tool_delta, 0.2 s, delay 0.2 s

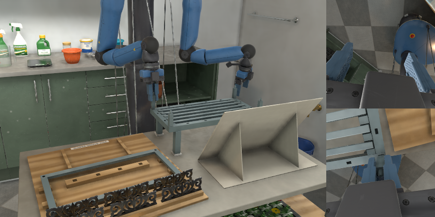R -34 459 1282, 7 98 -18, -92 0 -38, 15. L 434 524 1627, 1 97 25, -60 21 -77, 94. Base. Camera 1492, 1 37 93, 100 -2 0

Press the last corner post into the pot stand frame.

R497500508500500500485 L500500500 B500500500
